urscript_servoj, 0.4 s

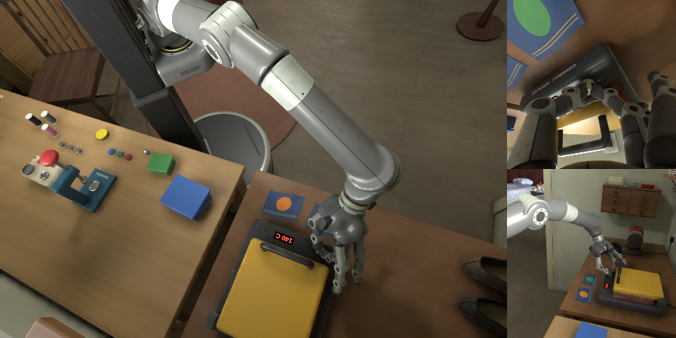R joints 73 67 8 45 -62 81 5, 192 -792 80, -43 -21 -88, 14 -98 16, 3, tips 0 -18 175, 30 97 176, 0 8 177, -30 95 176. Torso joints 725. Camera 77 -901 834, 5 47 -88, 92 -37 -15
servoj([1.2816, 1.1748, 0.1341, 0.7773, -1.0820, 1.4141, 0.0887])
rq_move(250)
set_thumb([0.000, -0.018, 0.175])
set_index([0.030, 0.097, 0.176])
set_middle([0.000, 0.008, 0.177])
set_ring([-0.030, 0.095, 0.176])
set_torso([0.725])

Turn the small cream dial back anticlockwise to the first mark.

servoj([1.3109, 1.1152, 0.1712, 0.9010, -1.0844, 1.2919, -0.1272])
rq_move(255)
set_thumb([0.000, 0.002, 0.166])
set_middle([0.000, -0.014, 0.165])
